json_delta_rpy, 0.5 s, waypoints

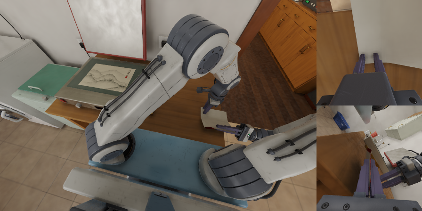R 479 -241 827, 0 100 0, 58 0 82, 2. L 592 -187 793, 0 0 -100, -100 0 0, 20. Camera 227 15 1335, 52 12 -84, 22 -98 0

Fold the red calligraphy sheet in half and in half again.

{"right": {"position": {"x": 1.4, "y": 10.8, "z": 1.8}, "rotation": {"roll": 0.3, "pitch": 17.9, "yaw": 0.0}, "grip": 0.00}, "left": {"position": {"x": -0.5, "y": 12.1, "z": -2.2}, "rotation": {"roll": -4.9, "pitch": 0.1, "yaw": 0.0}}}
